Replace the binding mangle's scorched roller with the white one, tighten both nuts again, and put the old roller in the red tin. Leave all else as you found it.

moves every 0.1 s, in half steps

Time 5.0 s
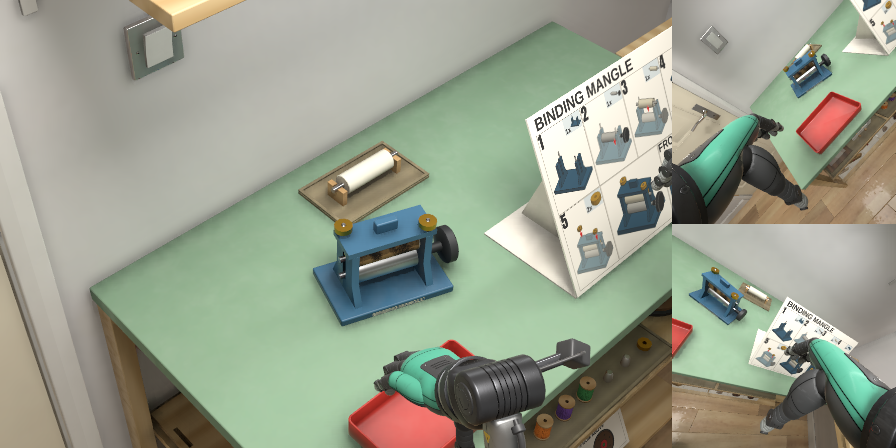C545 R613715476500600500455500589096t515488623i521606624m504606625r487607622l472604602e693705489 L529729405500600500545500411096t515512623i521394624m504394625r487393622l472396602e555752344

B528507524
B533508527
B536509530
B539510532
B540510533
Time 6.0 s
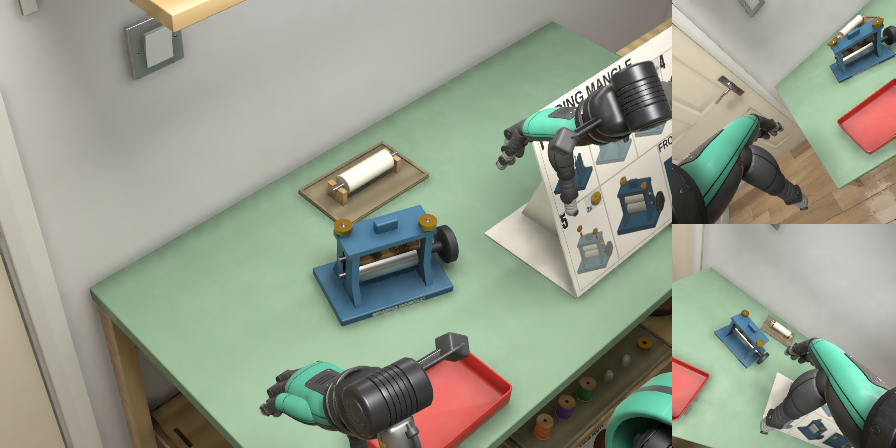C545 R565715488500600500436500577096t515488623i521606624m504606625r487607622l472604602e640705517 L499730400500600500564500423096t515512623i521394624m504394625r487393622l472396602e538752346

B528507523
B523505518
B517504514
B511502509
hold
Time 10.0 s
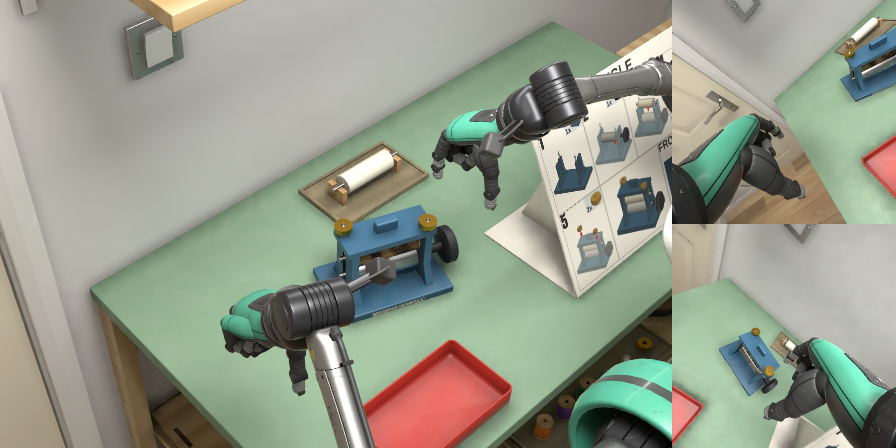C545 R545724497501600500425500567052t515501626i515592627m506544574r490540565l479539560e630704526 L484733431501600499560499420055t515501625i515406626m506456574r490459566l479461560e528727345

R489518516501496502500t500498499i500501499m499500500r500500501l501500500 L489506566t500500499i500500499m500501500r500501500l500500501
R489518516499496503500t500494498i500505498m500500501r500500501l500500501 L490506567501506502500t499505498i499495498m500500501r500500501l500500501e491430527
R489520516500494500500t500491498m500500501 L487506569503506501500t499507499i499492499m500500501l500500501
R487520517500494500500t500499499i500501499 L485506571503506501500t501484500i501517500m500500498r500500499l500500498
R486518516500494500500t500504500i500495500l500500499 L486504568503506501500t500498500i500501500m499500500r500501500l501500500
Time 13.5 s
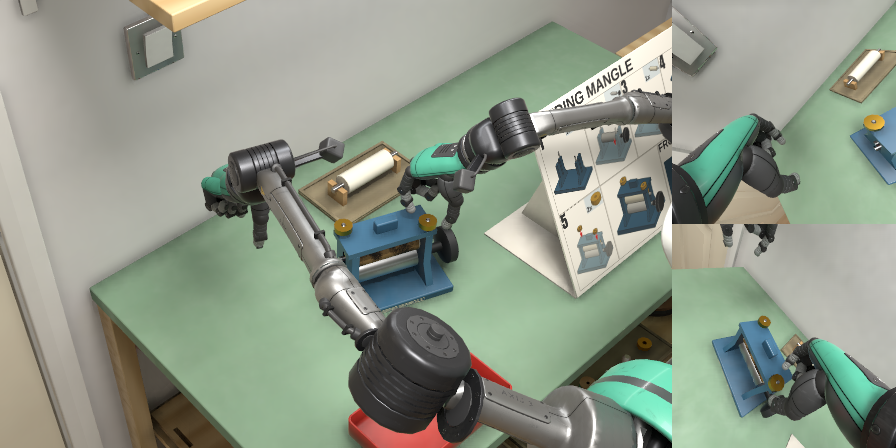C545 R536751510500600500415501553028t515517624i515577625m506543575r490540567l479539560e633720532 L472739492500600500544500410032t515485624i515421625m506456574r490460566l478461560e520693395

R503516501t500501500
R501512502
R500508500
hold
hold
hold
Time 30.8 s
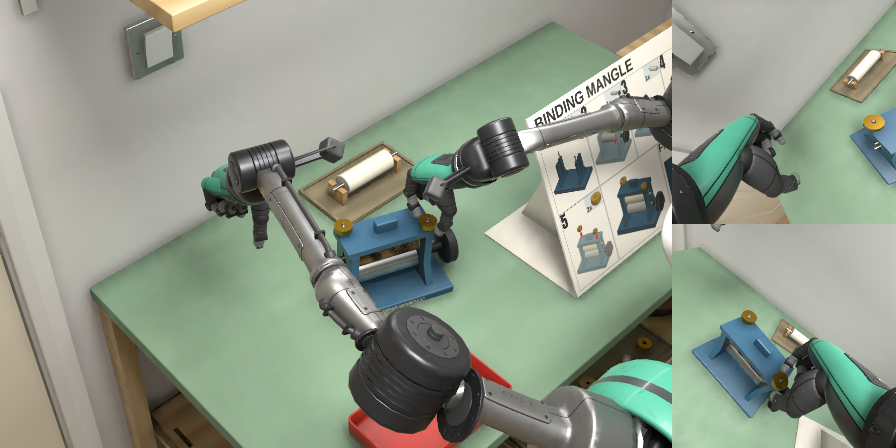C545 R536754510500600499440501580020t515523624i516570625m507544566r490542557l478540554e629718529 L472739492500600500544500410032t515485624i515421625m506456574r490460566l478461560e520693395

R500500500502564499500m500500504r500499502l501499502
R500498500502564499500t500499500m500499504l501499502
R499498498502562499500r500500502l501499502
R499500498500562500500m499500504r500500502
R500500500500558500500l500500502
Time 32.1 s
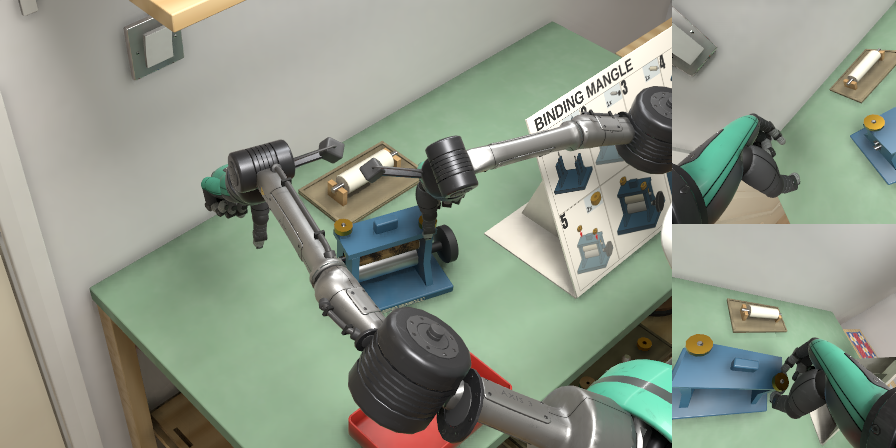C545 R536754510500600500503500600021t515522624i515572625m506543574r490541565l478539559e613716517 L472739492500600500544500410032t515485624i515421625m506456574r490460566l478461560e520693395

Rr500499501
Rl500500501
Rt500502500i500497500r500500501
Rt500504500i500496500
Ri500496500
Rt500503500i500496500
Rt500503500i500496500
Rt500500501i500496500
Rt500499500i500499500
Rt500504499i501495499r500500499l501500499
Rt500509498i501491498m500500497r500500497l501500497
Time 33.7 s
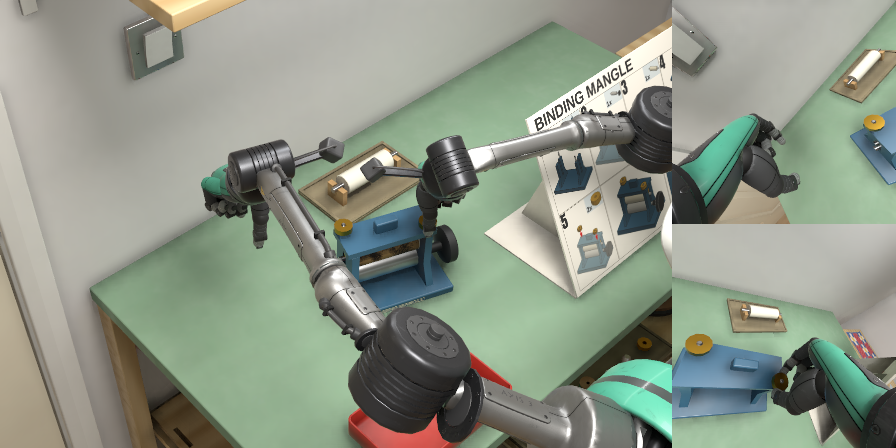C545 R536754510500600500503500600012t515527624i515565625m506544568r490540560l479539555e613716517 L472739492500600500544500410032t515485624i515421625m506456574r490460566l478461560e520693395

Rm500500497r500500497l500501498
hold
Rm500500497r500501498l500501498
hold
hold
Rm500501498r499501499l500501499
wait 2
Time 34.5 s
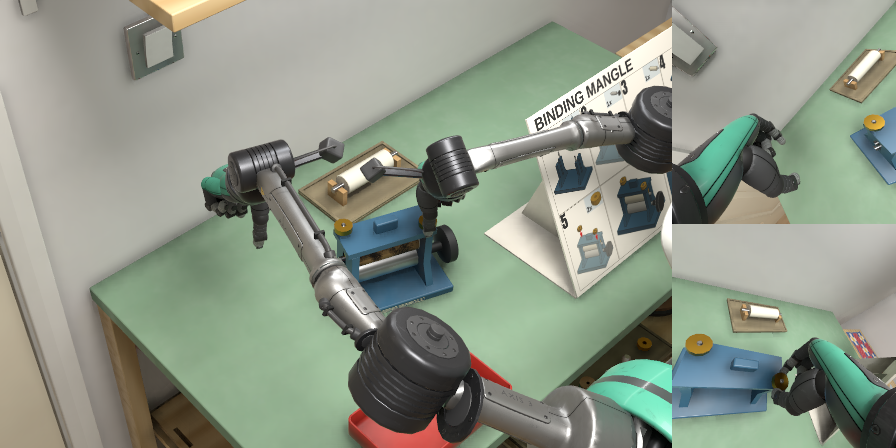C545 R536754510500600500503500600012t515527624i515565625m506544563r490541557l478541551e613716517 L472739492500600500544500410032t515485624i515421625m506456574r490460566l478461560e520693395

Rr500501499
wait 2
R500500500500494500500
R500500500498472501500
R501498502498450501500
R503498501500438500500
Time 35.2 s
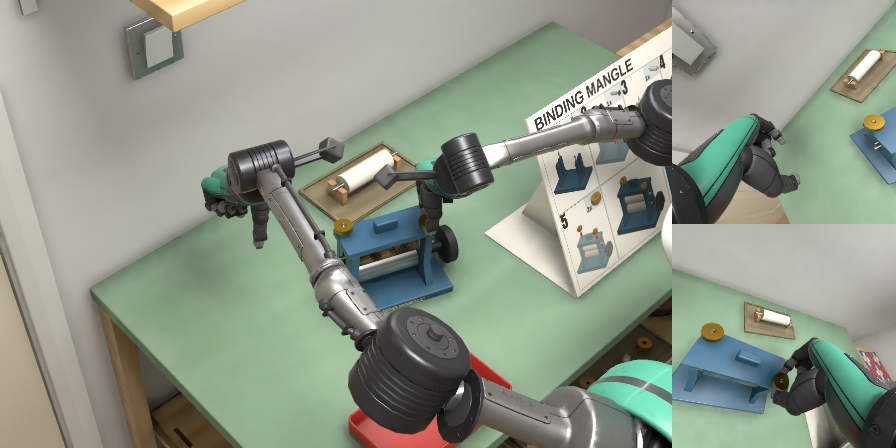C545 R536754510500600499479501598012t516528624i515564625m506545563r490542556l478542551e617715520 L472739492500600500544500410032t515485624i515421625m506456574r490460566l478461560e520693395

R501500502500436500500
R500498500500436500500
R502498499498436501500
R502500499498436501500
R502500499498436501500t498510498i502489497r500501500
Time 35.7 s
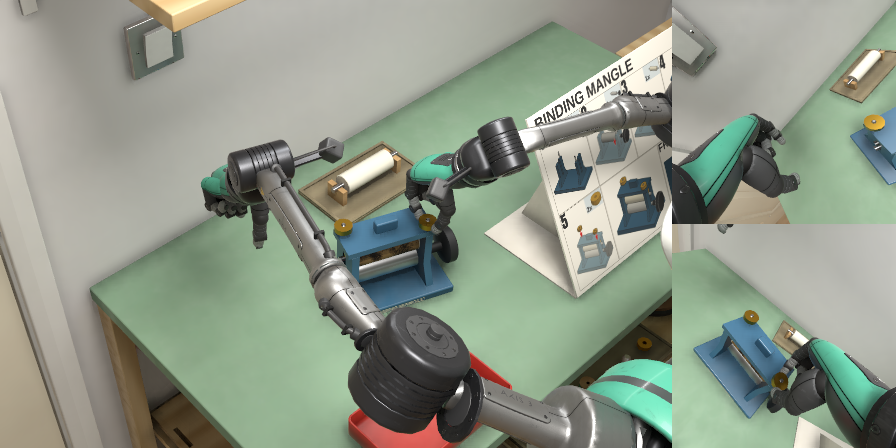C545 R536754510501600500428501570012t517528624i515565625m506545563r490542556l478542551e629717529 L472739492500600500544500410032t515485624i515421625m506456574r490460566l478461560e520693395

R502498499498436501500
R500500500498436501500
R501500502500436500500
R503500501500442500500
R502500499498464501500
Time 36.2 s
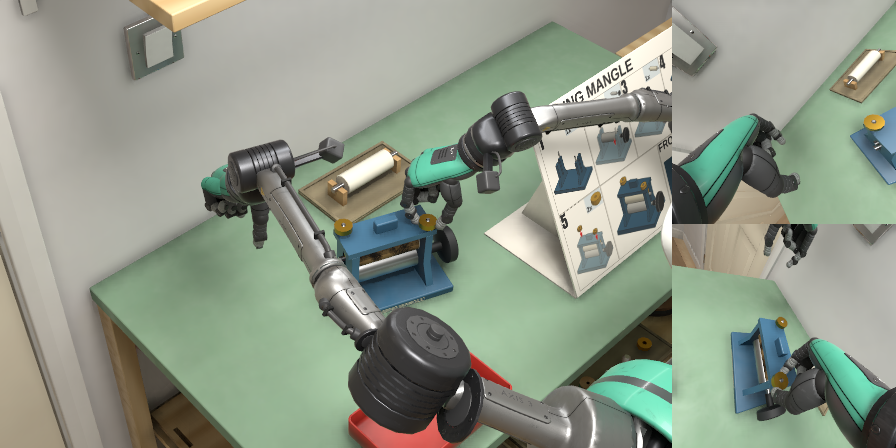C545 R536754510501600500403501526011t516528624i515565625m506545563r490543556l478542551e638721534 L472739492500600500544500410032t515485624i515421625m506456574r490460566l478461560e520693395

hold
hold
R502498499500500500500
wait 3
R500496500
hold
R502496499
R502494499
R502498499
hold
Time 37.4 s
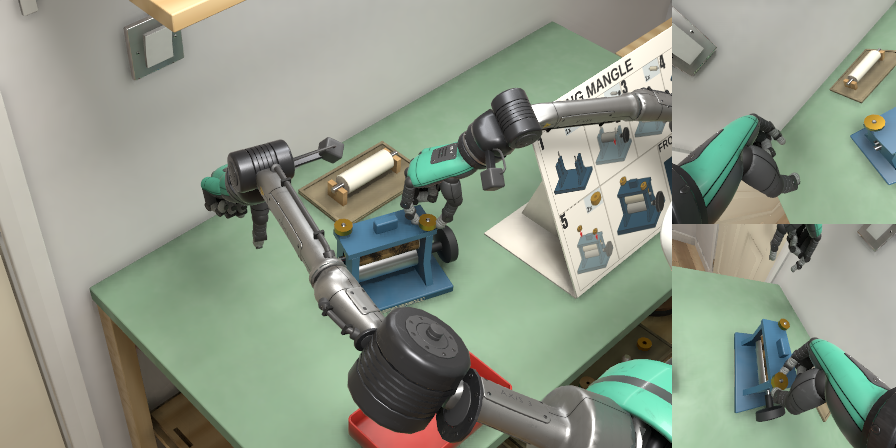C545 R536754510500600500402500520011t515528624i515565625m506545563r490543556l478542551e638722534 L472739492500600500544500410032t515485624i515421625m506456574r490460566l478461560e520693395

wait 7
Rt501510497
hold
hold
hold
R502500499
hold
hold
hold
Rt500506499i501493499
Rt500501500i500499500
Rt500499500i500501500
Rt500498500i500501500
Rt500498500i500501500
Rt500497500i500502500
Rt500496500i500505499m500499503r500499502l500499501
Ri500506499m500499507r500497504l500499503
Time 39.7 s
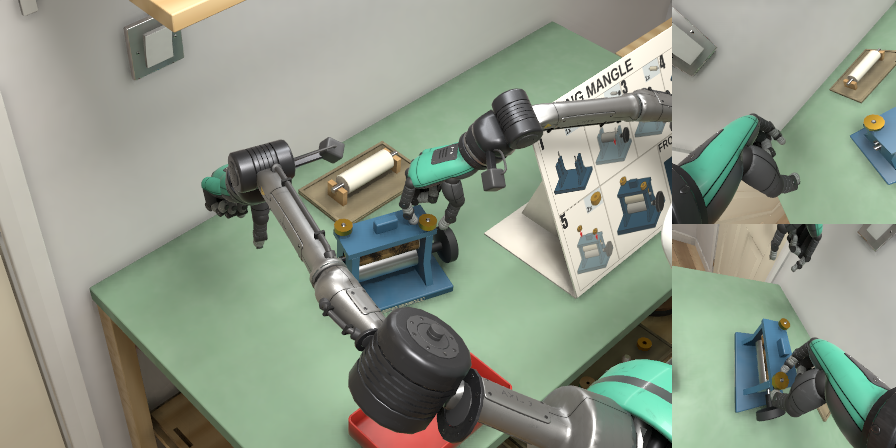C545 R536754510500600500402500520018t516524624i515570625m506544564r490542557l478541552e638722534 L472739492500600500544500410032t515485624i515421625m506456574r490460566l478461560e520693395

Rt500497500i500503500m500498507r500498506l500499503
Rm500500506r500500504l501499505
R500498500m500500505r500500503l500500503
Rr500500502l500500503
Rr500500502
Rr500500502l500500502
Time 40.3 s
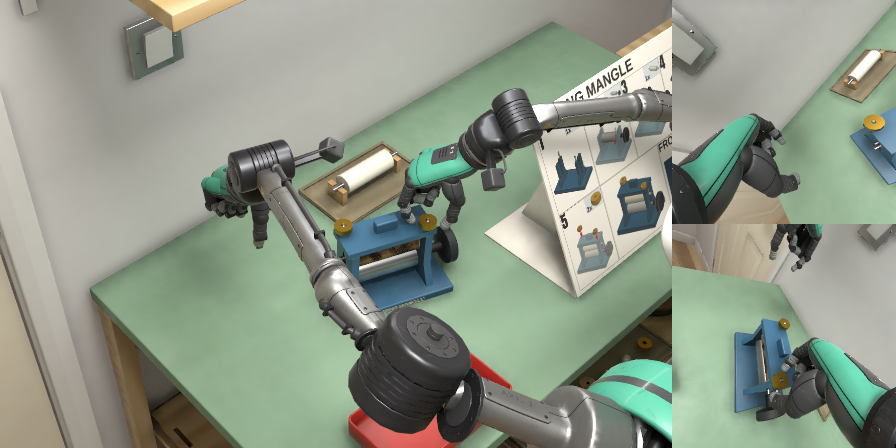C545 R536754510500600500402500520021t515522624i515572626m507543573r490541563l478540557e638722534 L472739492500600500544500410032t515485624i515421625m506456574r490460566l478461560e520693395

Rr500499502l501499502
Rm500501501
Rr500500501
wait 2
R500500500500510500500
R500500500500534500500
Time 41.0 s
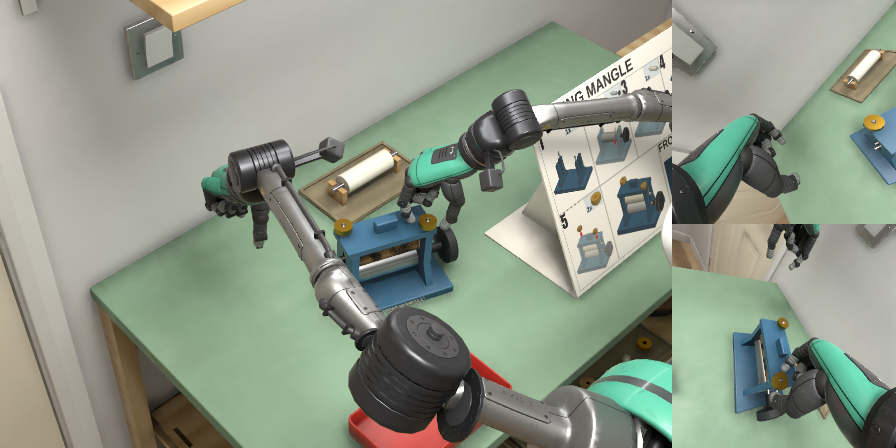C545 R536754510500600500403500526021t515522624i515572626m507544574r490540566l479539560e638721534 L472739492500600500544500410032t515485624i515421625m506456574r490460566l478461560e520693395

R502500499500554500500
R501498497502562499500
R499498498502564499500
R498500501502564499500
R500500500502564499500
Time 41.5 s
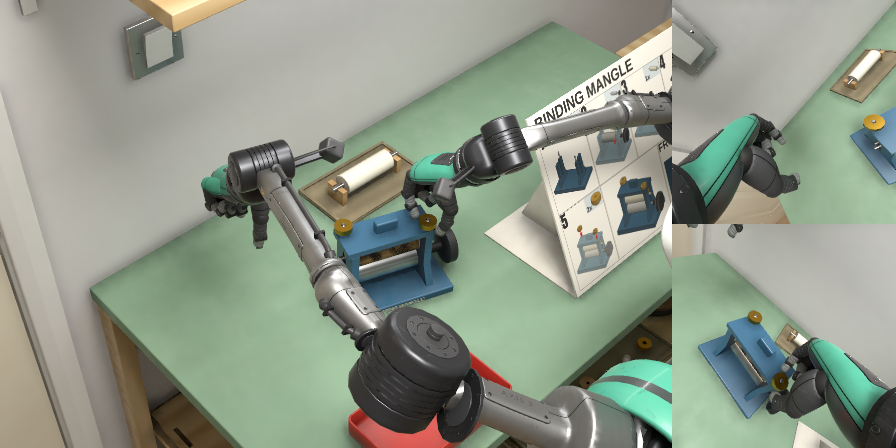C545 R536754510500600500432501574021t516522624i515572626m507544574r490540566l479539560e630717530 L472739492500600500544500410032t515485624i515421625m506456574r490460566l478461560e520693395

R500498500500564500500
R500498500500562500500
R499500498502552499500
R501500497502530499500
hold
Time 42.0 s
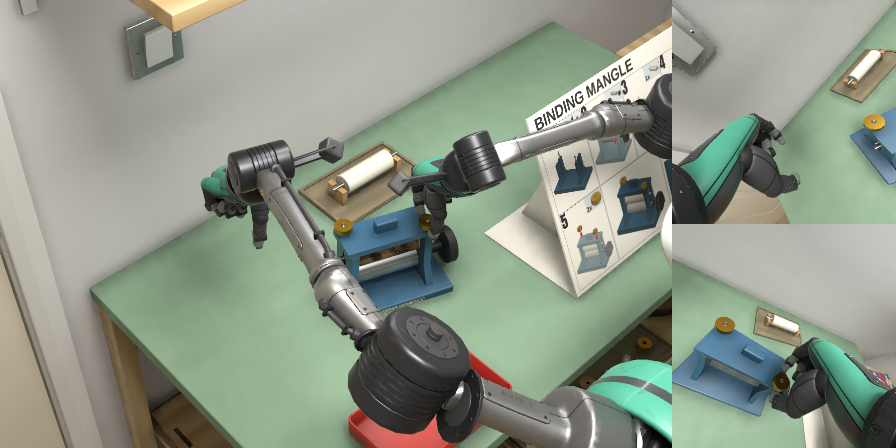C545 R536754510500600500469500595021t516522624i515572626m507544574r490540566l479539560e621715523 L471739492500600500544500410032t515485624i515421625m506456574r490460566l478461560e520693395

hold
hold
hold
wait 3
Rt500504500i500495500
hold
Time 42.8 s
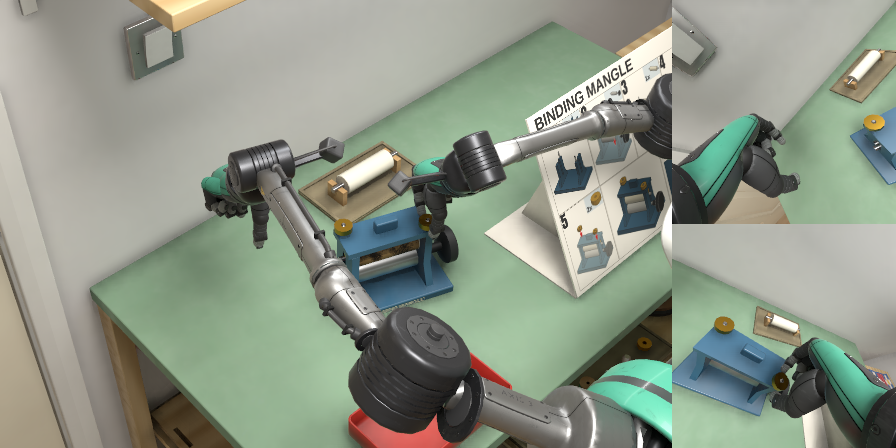C545 R536754510500600500468500595018t516524624i515570626m507544574r490540566l479539560e621715523 L472739492500600500544500410032t515485624i515421625m506456574r490460566l478461560e520693395

Ri500494500
Rt499503500i500494500
Rt499503500i500494500
Rt500501500i500499499
Rt500503499i501494498m500500499
Rt500507498i501490497m500500497r500500498l500500498
Rt501511498i502487497r500500497
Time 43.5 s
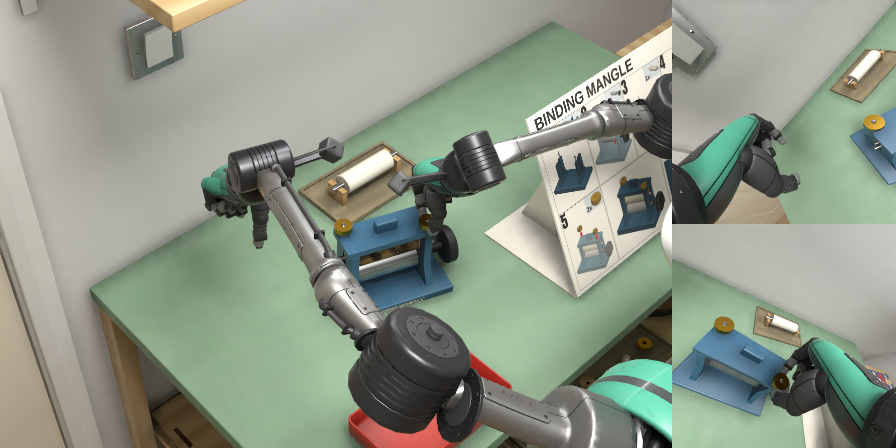C545 R536754510500600500468500595013t515526624i515565625m507544573r490540565l479539558e621715523 L472739492500600500544500410032t515485624i515421625m506456574r490460566l478461560e520693395

Rt501510498m500500497l501500497
Rm500500497r500500497
Rm500500497r500500497l501501497
Rm500500497r500500497
Rm500500497r500500497l500500498
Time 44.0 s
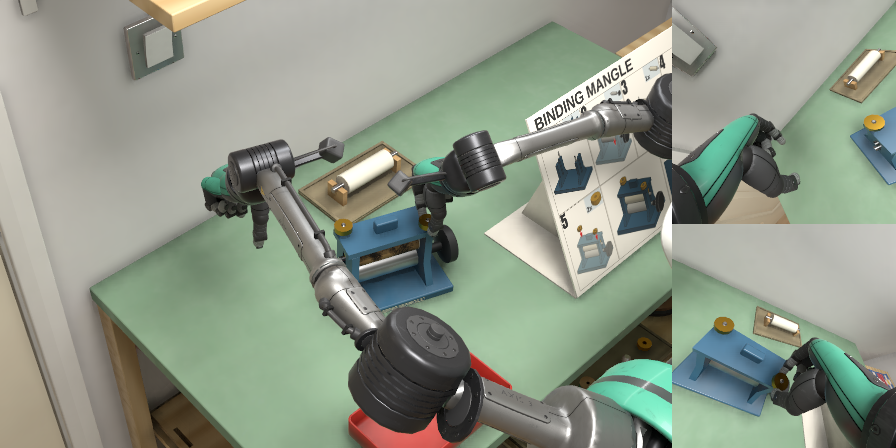C545 R536754510500600500468500595013t515527624i516565626m507544568r490540560l479540555e621715523 L472739492500600500544500410032t515485624i515421625m506456574r490460566l478461560e520693395

Rm500500497r500500497l500500498
hold
Rm500500497r499501498l500501498
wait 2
Rm500501499r500501499l500501499
hold
R500498500
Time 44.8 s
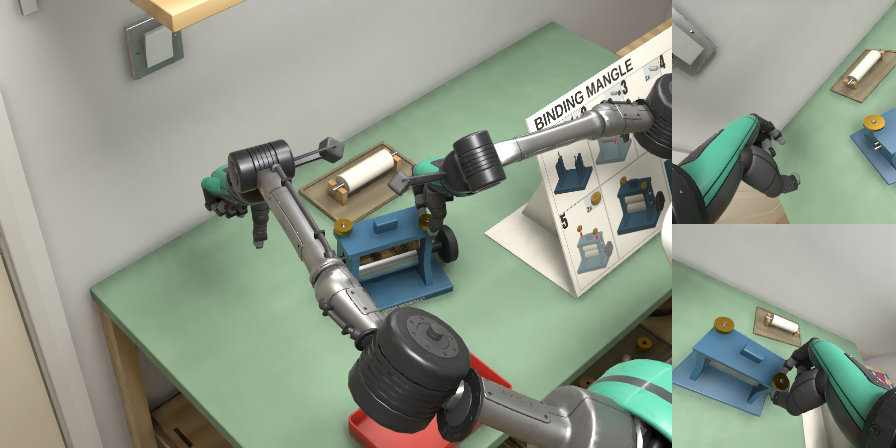C545 R536754510501600500468500595013t515527624i516565626m507545563r490542556l478542551e621715523 L472739492500600500544500410032t515485624i515421625m506456574r490460566l478461560e520693395

Rr500502499
hold
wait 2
R502498499500490500500
R502498499500468500500
R500500500500446500500t500506499i501492498
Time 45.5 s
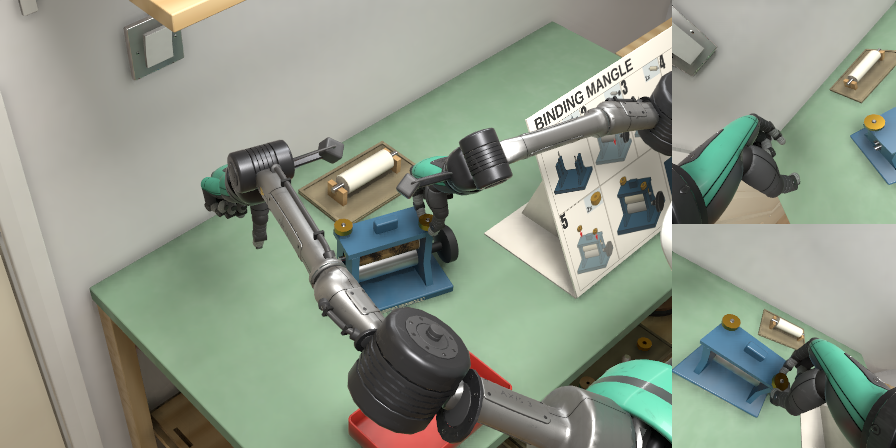C545 R536754510501600500454500589013t516527624i516564625m507545563r490543556l478542551e623715525 L471739492500600500544500410032t515485624i515421625m506456574r490460566l478461560e520693395

R500498500498438501500t499503499i500495498r500500501
R502498499498436501500t499505499i501494499m500499502r500499502l500500501
R502498499498436501500t499506498i501493498
R502500499500436500500t499507498i501492498m500500501
R502500499500436500500t499507498i501490497m500501499r499501499
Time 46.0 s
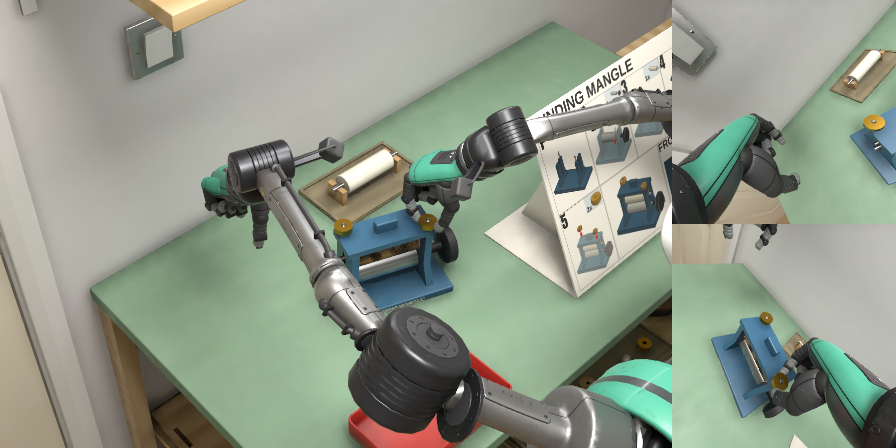C545 R535754510501600500413501549012t516527624i515564625m507544564r490542558l478542552e634718532 L472739492500600500544500410032t515485624i515421625m506456574r490460566l478461560e520693395

R502498499498436501500t499509498i501489497l500500499
R502498499498446501500i502489497
R502498499498470501500m500500499r500500499
hold
hold
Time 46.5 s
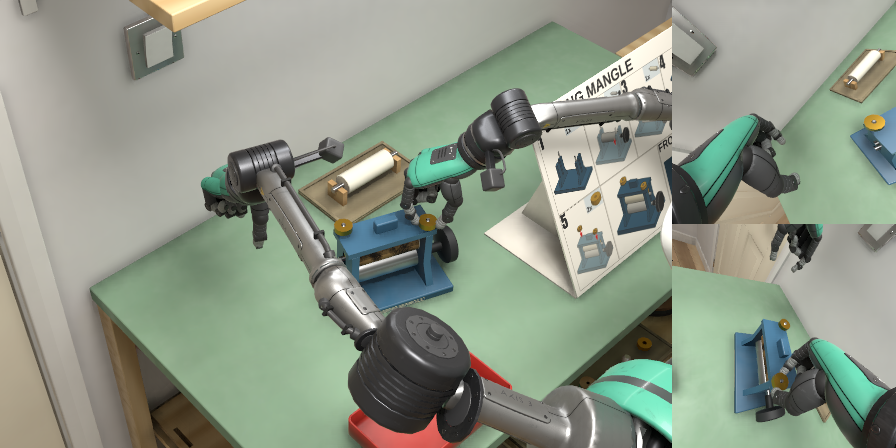C545 R535754510500600500402500520012t516528624i515564625m507545563r490543556l478542551e638721534 L471739492500600500544500410032t515485624i515421625m506456574r490460566l478461560e520693395

R502498499500500500500
hold
hold
R502496499
hold
R502494499
hold
R502498499
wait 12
R502500499
hold
hold
hold
Rt500506499i501492498
Rt500502500i500498500
Rt500499500i500501500
Rt500499500i500501500
Rt500498500i500501500
Rt500497500i500502500
